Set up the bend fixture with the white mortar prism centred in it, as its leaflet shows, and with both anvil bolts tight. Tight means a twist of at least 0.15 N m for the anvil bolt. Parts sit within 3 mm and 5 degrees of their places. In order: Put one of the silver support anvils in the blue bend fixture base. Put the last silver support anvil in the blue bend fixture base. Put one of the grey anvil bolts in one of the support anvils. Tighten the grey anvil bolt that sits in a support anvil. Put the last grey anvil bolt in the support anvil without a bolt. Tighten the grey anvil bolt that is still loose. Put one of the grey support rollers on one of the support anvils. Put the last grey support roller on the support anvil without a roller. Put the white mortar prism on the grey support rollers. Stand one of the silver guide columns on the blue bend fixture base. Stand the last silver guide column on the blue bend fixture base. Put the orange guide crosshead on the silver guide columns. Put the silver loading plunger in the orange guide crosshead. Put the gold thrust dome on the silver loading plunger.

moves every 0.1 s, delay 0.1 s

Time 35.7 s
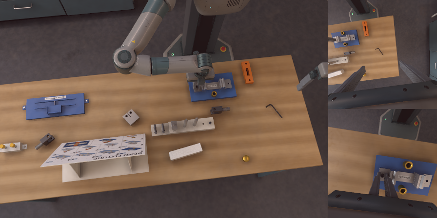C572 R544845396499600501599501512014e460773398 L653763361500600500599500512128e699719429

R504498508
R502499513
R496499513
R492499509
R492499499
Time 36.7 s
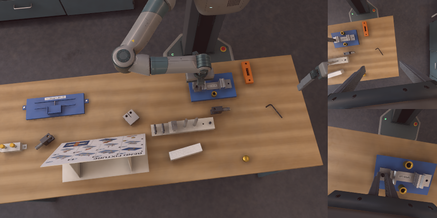C572 R544845394500600502599500512015e459773398 L654763362500600500599500512128e699719429

R505499504e510497494
R504499513
R501499518
R499499521
R495499515
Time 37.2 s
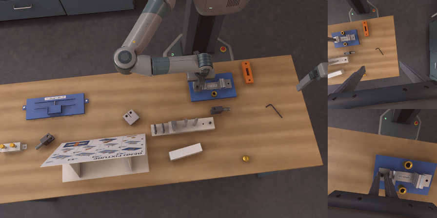C572 R544845396499600501599501512015e460772397 L653763361500600501599500512128e699719429

R492499508
R492499497
R495499489
R497499484
R498499481
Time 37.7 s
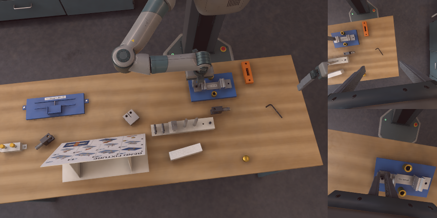C572 R544844398500600502599500512015e458772398 L654763362500600500599500512128e699719429

R503499486
R506498493
R506498504
R503498512
R501499518
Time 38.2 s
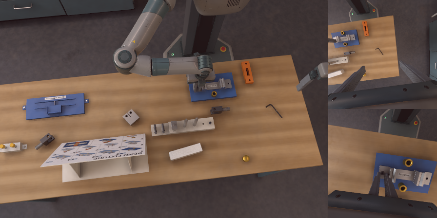C572 R545844394499600501599501511015e460772397 L653763361500600501599500512128e699719429

R499499520
R495499516
R491499508
R492499497
R495500489
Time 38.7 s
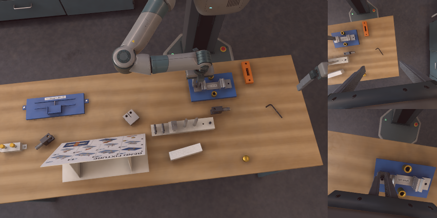C572 R543844399500600501599500512015e459773398 L653763362500600500599500512128e699719429

R497500482
R498500480
R503500485
R506500493
R506500504
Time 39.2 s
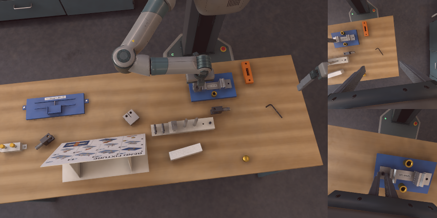C572 R544844393500600502599500512014e459773398 L653763361500600500599500512128e699719429

R504499513e506497496
R501499518e501499499
R499499521
R495499516
R492499508
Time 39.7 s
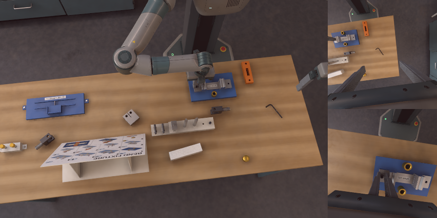C572 R544844398499600501599501512015e460772397 L653763361500600500599500512128e698719429

R492499497
R495499490
R498499489
R501499492
hold
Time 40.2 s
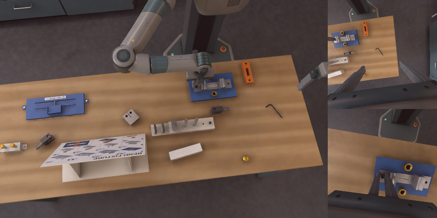C572 R544844397500600502599500512015e458773398 L654763362500600500599500512128e699719429

hold
hold
hold
R502499500
R505499501
R505499506
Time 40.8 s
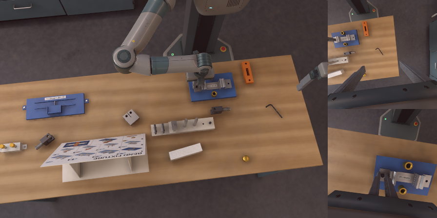C572 R544844396499600501599500512014e459772398 L653763361500600500599500512128e699719429

R502500512
R496499512
R492499509
R492499499
R495499490
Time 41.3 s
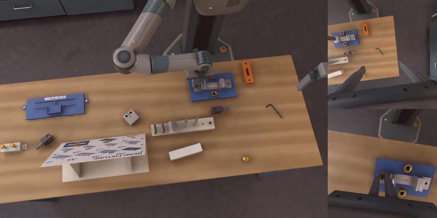C572 R544844398499600501599500512015e459773398 L653763361500600500599500512128e699719429

R497500484
R499500481
R503500485
R507500493
R506500504
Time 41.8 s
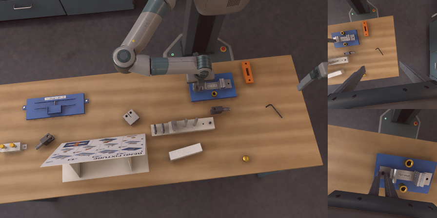C572 R544844393500600502599500512014e459773398 L653763361500600500599500512128e699719429

R504500513
R501499519
R500499521e498500501
R496498516e495498503
R492499509
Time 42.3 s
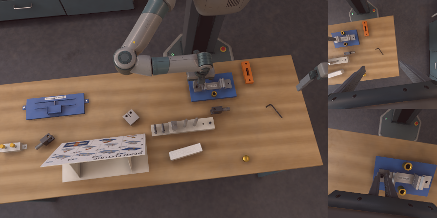C572 R544845397499600501599501512015e460773397 L653763361500600501599500512128e698719429

R493499498
R495500489
R498500483
R499500480
R503500485
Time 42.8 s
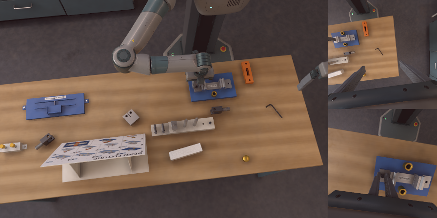C572 R544845396500600502599500512015e459772398 L654763362500600500599500512128e699719429

R507500492
R507499503
R505498512
R502498519
R501498521
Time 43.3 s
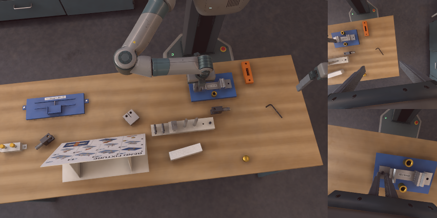C572 R545845394499600501599501512015e461773397 L652763361500600501599500511128e698719429

R497498517
R493498510
R493499499
R495500489
R497500483
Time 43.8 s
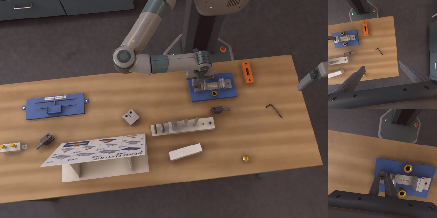C572 R544844398500600501599500512015e459773398 L653763362500600500599500512128e699719429

R499501481
R502501485
R506500492
R506499503
R505499512e504499497
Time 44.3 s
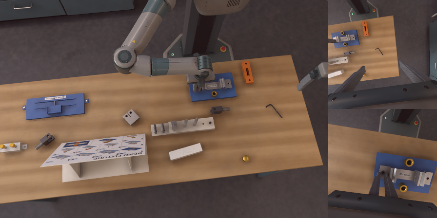C572 R545845393499600502599501512014e460773398 L653763361500600500599500512128e699719429

R502499518e501499499
R501499523
R496499518
R492498511
R493499500
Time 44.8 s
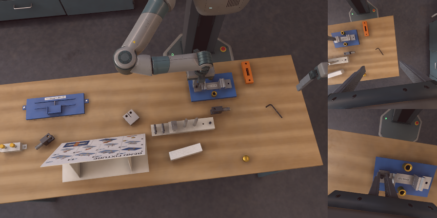C572 R544845398499600500599501512014e460772397 L653763361500600500599500512128e699719429

R496499491
R499500490
R502500492
hold
R501500499
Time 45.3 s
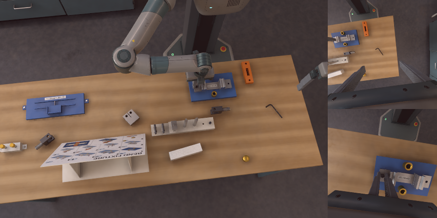C572 R544845396500600502599500512014e459773398 L653763362500600500599500512128e699719429

hold
hold
hold
hold
R503499501
R506499502
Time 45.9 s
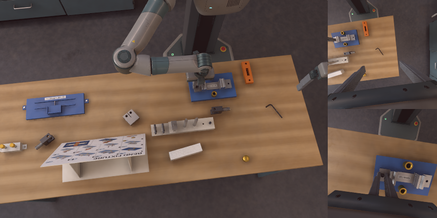C572 R544845396499600501599501512014e460773398 L653763361500600500599500512128e699719429

R505499507
R503499512
R497499513
R493499509
R493499499
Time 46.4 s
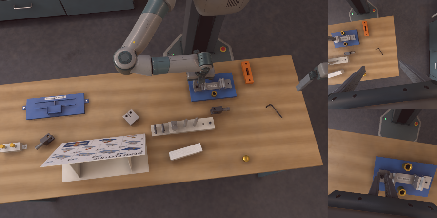C572 R544845398499600501599501512015e460773397 L653763361500600501599500512128e699719429

R495499489
R497499483
R498499481
R502499485
R506499491
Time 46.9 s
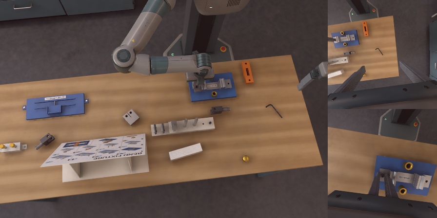C572 R544845395500600502599500512015e459773398 L653763362500600500599500512128e699719429

R507499501
R505499511
R503499518
R501498523e500499500
R497498518
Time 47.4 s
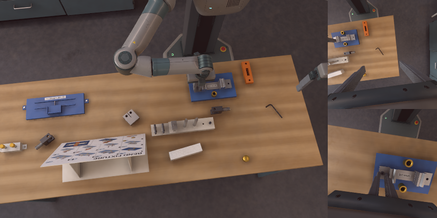C572 R545845395499600501599501512015e461773397 L653763361500600501599500512128e698719429

R493498510
R493499500
R495499490
R497500484
R498500481
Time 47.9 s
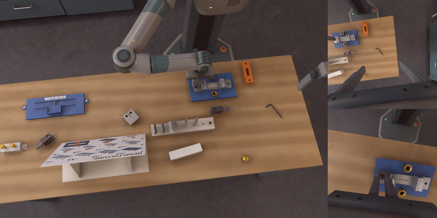C572 R544844398500600501599500512015e459772398 L653763362500600500599500512128e699719429

R503500486
R507499493
R507499503
R505499511
R501499512
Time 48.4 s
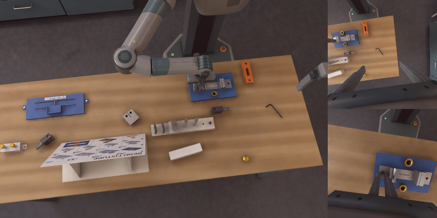C572 R545844393499600502599501512015e461772397 L653763361500600501599500512128e699719429

R498499510
hold
hold
R499500501
hold
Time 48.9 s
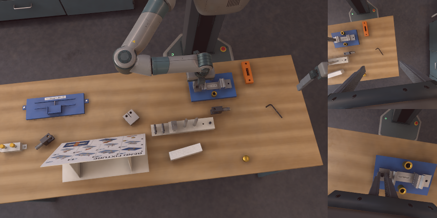C572 R544844396499600501599501512015e460772397 L653763362500600500599500512128e699719429

hold
hold
R500499501500500500486
hold
hold
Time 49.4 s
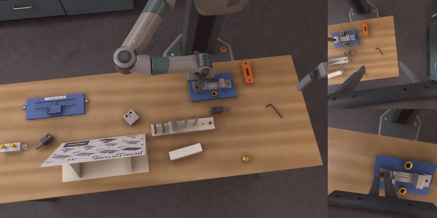C572 R544845396499600501599501512014e460773398 L653763361500600500599500512128e699719429

hold
R500499501500512500500
R500499501500532500500
R500499501499552500500e501503500
R500499501499565501500
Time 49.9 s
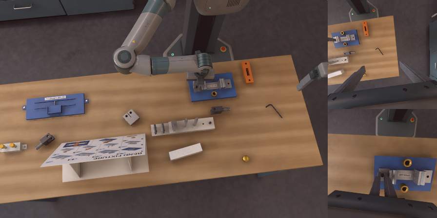C572 R544845396499600502600501494012e460773398 L653763361500600500599500512128e699719429

R500499501499569501500
R500499501500571500500
R500499501500571500500
R501499501499571500500
R501499501499571500500e499508502
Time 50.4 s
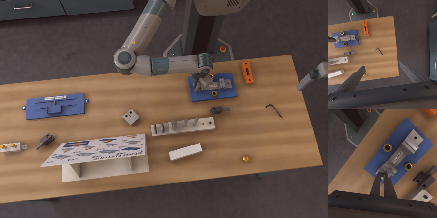C572 R544844396500600502555502416011e460776398 L653763361500600500599500512128e698719429

R501500500499572501500
R500499500499560500500
R500499500499539500500
R500499500499519500514
R500499501500506500506
